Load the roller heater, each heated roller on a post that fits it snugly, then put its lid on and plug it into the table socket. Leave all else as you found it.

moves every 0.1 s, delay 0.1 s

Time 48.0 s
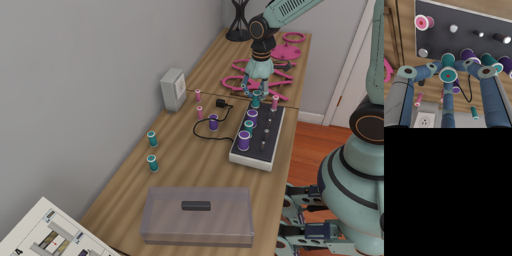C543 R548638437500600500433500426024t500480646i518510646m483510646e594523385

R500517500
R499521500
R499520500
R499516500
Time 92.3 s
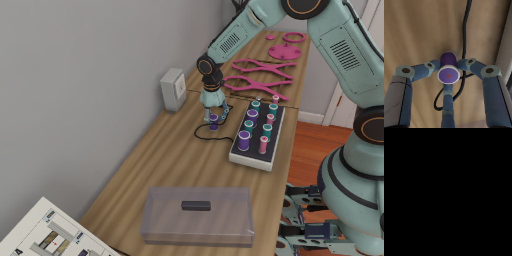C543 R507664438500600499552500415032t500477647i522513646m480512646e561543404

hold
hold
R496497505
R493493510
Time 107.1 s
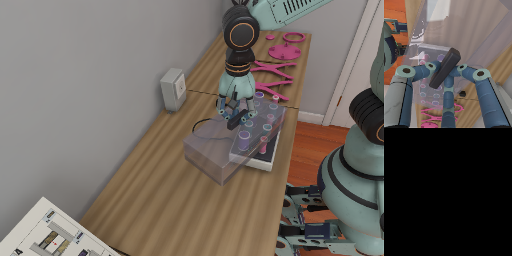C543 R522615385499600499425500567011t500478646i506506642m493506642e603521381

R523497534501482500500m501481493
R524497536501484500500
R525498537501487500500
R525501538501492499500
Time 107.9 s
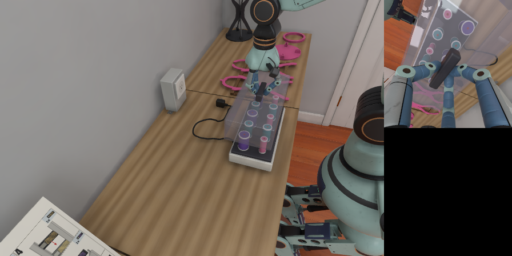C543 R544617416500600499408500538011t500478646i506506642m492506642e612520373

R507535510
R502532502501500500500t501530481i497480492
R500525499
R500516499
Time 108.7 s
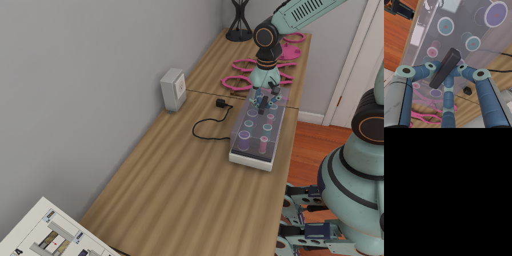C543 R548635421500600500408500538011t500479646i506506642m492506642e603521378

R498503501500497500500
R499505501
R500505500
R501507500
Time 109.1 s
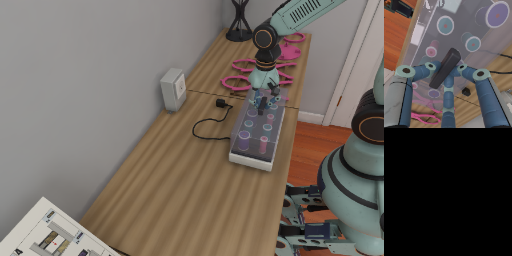C543 R548637422500600500407500536011t500479646i506506642m492506642e602521379

R500508500
R500508500
R500507500
R500504500
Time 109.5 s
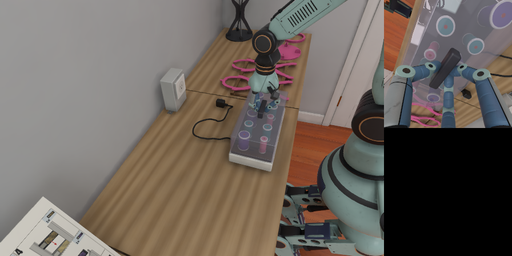C543 R548641422500600500407500536011t500479646i506506642m492506642e600522380

hold
hold
R500499500
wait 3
R500500500t500520490i496490495m503491496
Rt500503499i500498500m500498500
Rt500498500i502501500m498501500
Rt500496500i504501500m496501500
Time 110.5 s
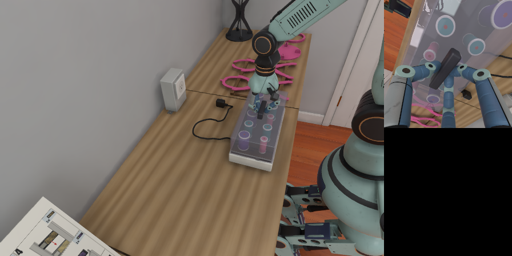C543 R548641422500600500407500536012t500478646i506507642m492507642e599522381

Rt500492500i512505501m489505501
Rt500485500i524511503m479510503
Rt500489500i523510503
Rt500496501i514506503m488506503
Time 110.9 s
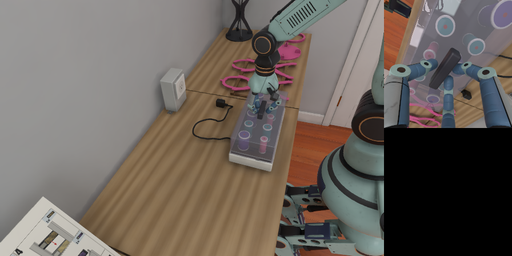C543 R548641422500600500407500536032t500469646i516512644m482511644e599522381

hold
Rm498501501
R500496500t500501500
R500484500
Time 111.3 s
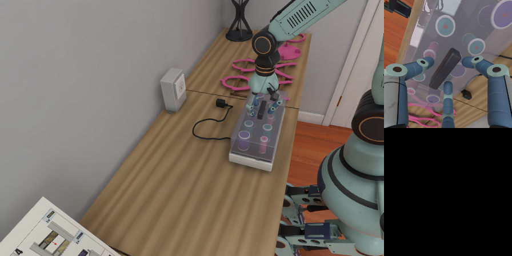C543 R548641422500600500407500536054t500465647i530518647m471517646e599522381

R499476503501503501500
R495477507503510501500
R490483512505516501500
R487491516505518501500
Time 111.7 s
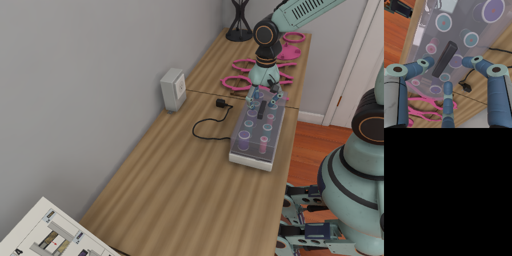C543 R547633423499600502409498542054t500465647i530518647m470518646e604521377

R486498518505517501500
R486502519506517501500
R485504518506517502500
R484506518506518502500
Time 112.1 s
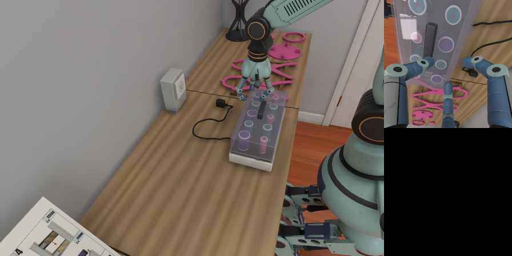C543 R541631431500599510423493564054t500465647i530518647m470518646e600522380

R485508517506518502500
R486509517506517502500
R487509518506517502500
R486510519506517502500
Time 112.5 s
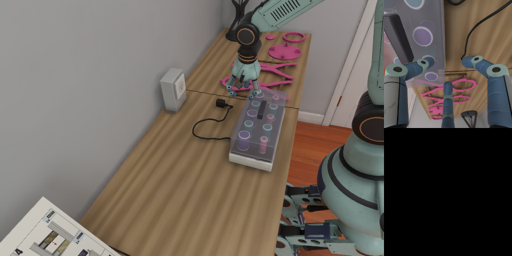C543 R535634439501598519443485581054t500465647i530518647m470518646e593524385

R486510518506517501500
R486510517506517501500
R485511517506518502500
R486512517506517502500
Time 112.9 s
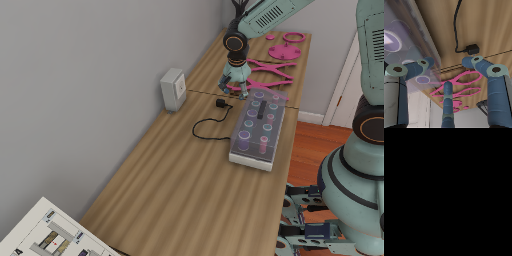C543 R530638448506596526466477591054t500465647i530518647m470518646e584527391

R487512517506517502500
R487511517506517502500
R487511517506518502500
R486512516506518502500
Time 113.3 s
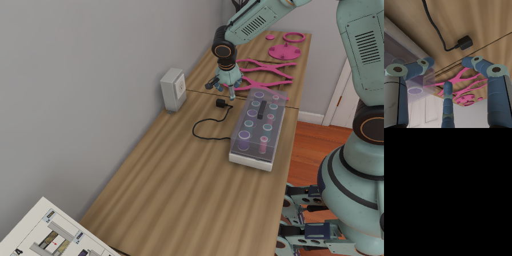C543 R524643456512594532491469595054t500465647i530518647m470518646e575532397

R487513515506517501500
R488514515506517501500
R489516514506517502500
R489518513506517502500
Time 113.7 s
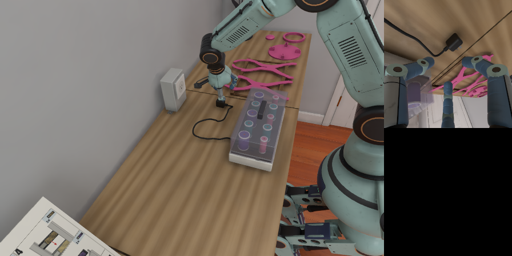C543 R519649463520591536517461590054t500465647i530518647m470518646e565539403

R491520512505515501500
R493521509504509501500
R496517505502504501500
R498508501
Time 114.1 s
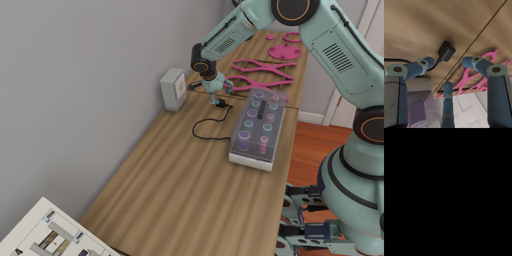C543 R515657468526589537536455582054t500465647i530518647m470518646e557548408

hold
R500500500
hold
R500503500
R501509500
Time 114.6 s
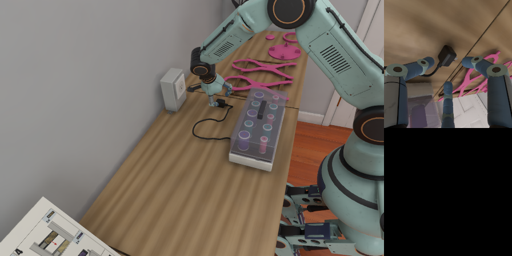C543 R515659469526589537537455581054t500465647i530518647m470518646e556549408

R501515501
R501519501
R500519500
R500515500
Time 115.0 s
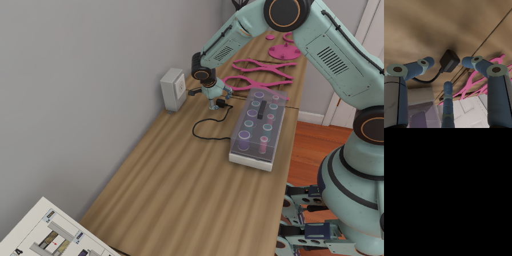C543 R515665469526589537537455581054t500465647i530518647m470518646e554552410

R500511500
hold
hold
hold
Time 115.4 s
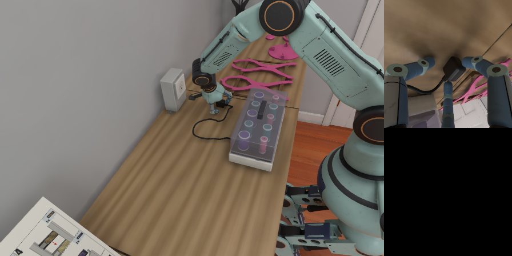C543 R515670469526589537537455581053t500466646i530518647m470518646e552554411

Rt500509500i492495500m508495500
Rt500512500i489494500m510494500
Rt500512500i489494500m510494500
R500501500t500512500i500500499m502498500
Rt500501499i494497497m505497498
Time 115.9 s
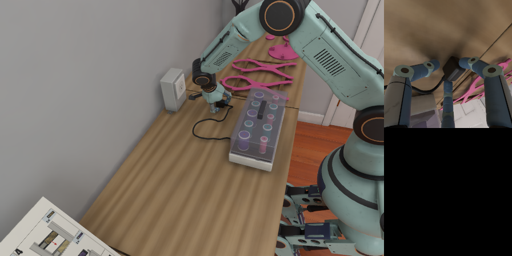C543 R515670469526589538537455581040t500477647i526515648m474515648e552554411

Rt500506496i484492493m514491493
Rt500512492i473485487m526485487
Rt500521487i464481478m535480478
Rt500516490m534482479
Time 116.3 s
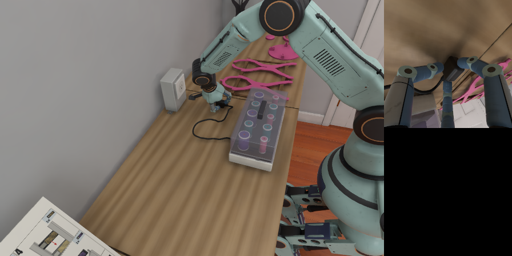C543 R515670469526589538537455581031t500486643i525510646m474513646e552554411

Rt500508495i466489480m534485480
Rt500506497i466490481
hold
Rt500507496
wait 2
R500492500500499501500i466491481
R499483500499498503500
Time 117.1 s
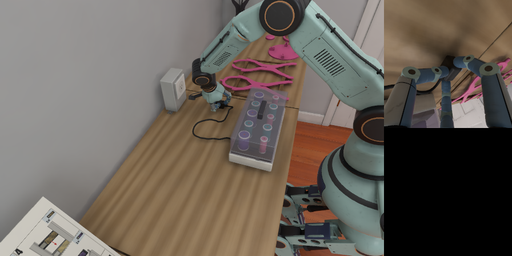C543 R515669469526589538537454581024t500493639i524505645m474510646e552554411

R499482500496495507500m535487480
R499486501494491512500
R499489501494490514500m535488480
R498490501494490514500
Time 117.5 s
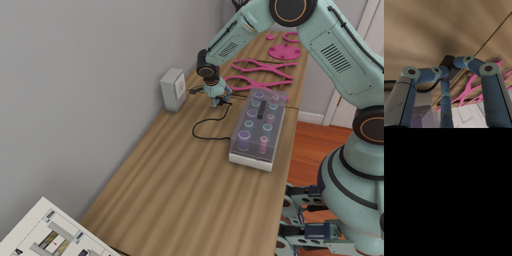C543 R515663469514592536534462586023t500493639i524505645m474509646e559547409

R497491501494490514500
R496491502493489514500
R496492502493489514500
R496493503494490514500m535489480
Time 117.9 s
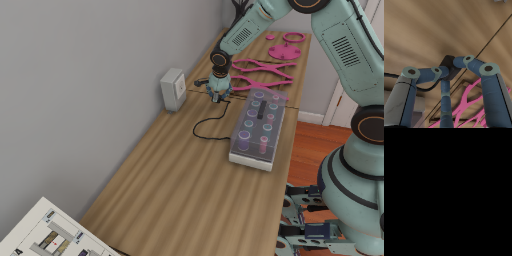C543 R513659469489595528527476593023t500493639i524505645m474509646e567541409

R495494503494490514500
R494495504494489514500
R494495504494489514500
R493495503493489514500
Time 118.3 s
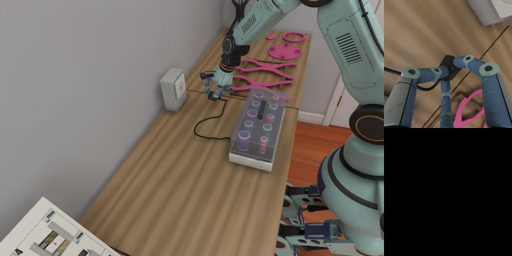C543 R510657470466592517516488598023t500493639i524505645m475509646e572539411

R492496503493489515500m536489480
R491496504494489515500
R491496504494489515500
R491497503494489515500
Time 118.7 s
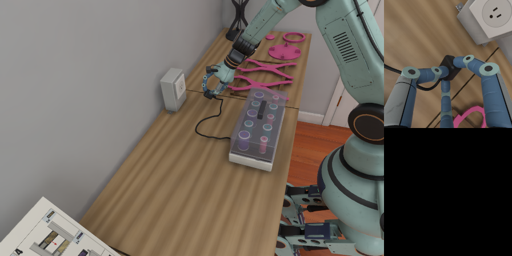C543 R506654472445583503502498600023t500493639i524505645m475509646e573541417

R492498503494489514500
R492499503493489514500i465492481
R492499503493489515500m536489480
R492498503494489515500
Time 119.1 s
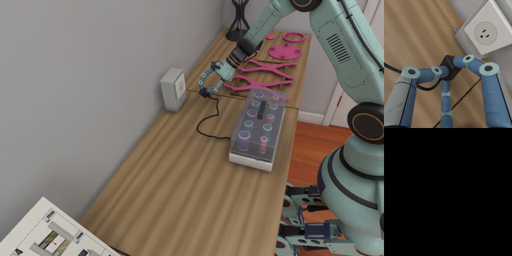C543 R502653473429570486485505599023t500493639i524505645m475509646e573548426

R492498504494490515500
R491499504493490514500
R491500504493489514500t500506497
R491500504494489514500
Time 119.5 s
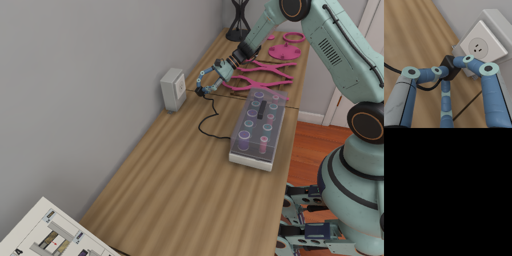C543 R498652474420551469469508595023t500493639i524505645m475509646e572558437

R491501504494490514500
R491501504494490515500
R491501505494490515500
R491501505494490514500
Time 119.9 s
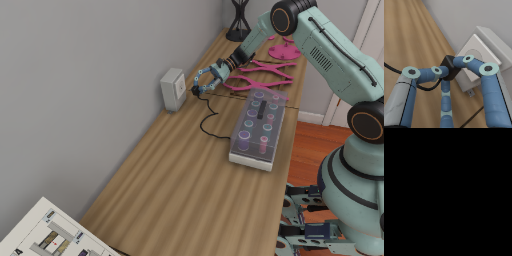C543 R494651476417530452452507588023t500493639i524505645m475509646e570573446

R490500504494491512500
R490500504495493510500i465493480
R493501502497496506500
hold
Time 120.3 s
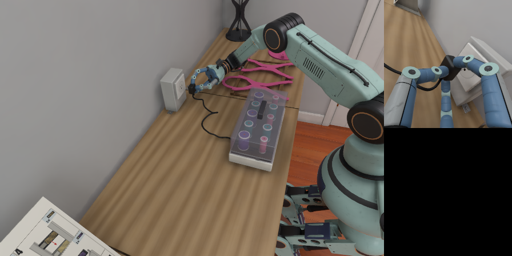C543 R490651477421512440440503580023t500493639i524505645m475509646e568590452

R500499500m536490479
hold
hold
R497499501499499499500
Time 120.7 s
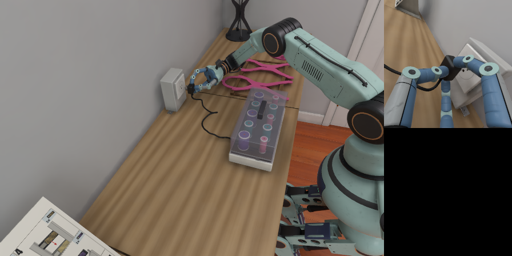C543 R490651478421510439439503579023t500493639i524505645m475509646e567592453

R494499503499497498500
R491500503
R489500503
R490500503
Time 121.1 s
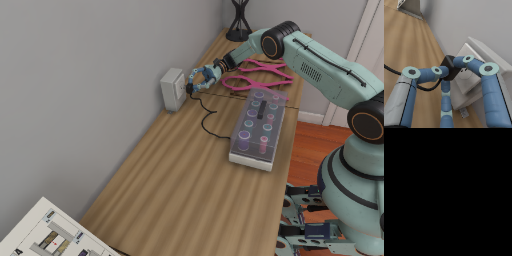C543 R487651478423511437437505577023t500493639i524505645m475509646e566595453

R492500503t500505497
Ri464493480m536490479
R498500501m536490480
hold
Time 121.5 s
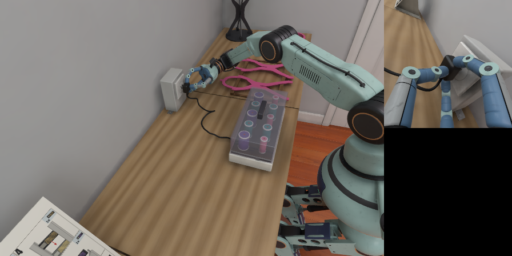C543 R484651480423511437437505577023t500493639i524504645m475510646e566598453

Ri464494480
R498500500
R494500502
R490500504
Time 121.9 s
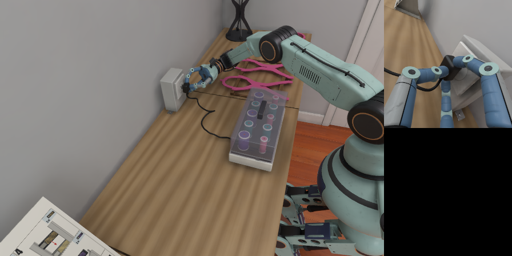C543 R484651480423510437437505577023t500493639i524504645m475510646e566599453

R488500504
R488500504m537491479
R487501504
R486501504500501500500t500510495i467492482m534489481
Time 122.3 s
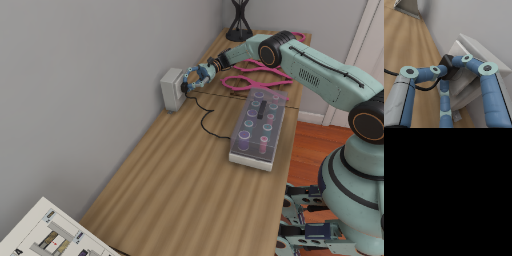C543 R482650481424510436436505577024t500490640i524502645m474506645e565603454

R488501503
hold
hold
R495501500
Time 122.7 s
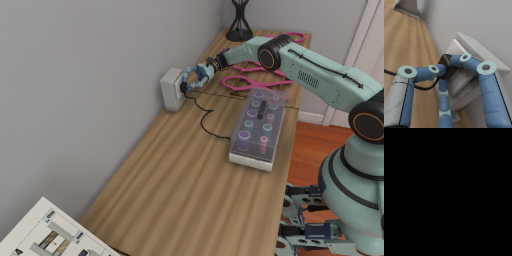C543 R480651482424510436436505577026t500487640i524499644m474504645e565606454

R499501498
R501501498
R502500498
R502500498i466493480m534489480
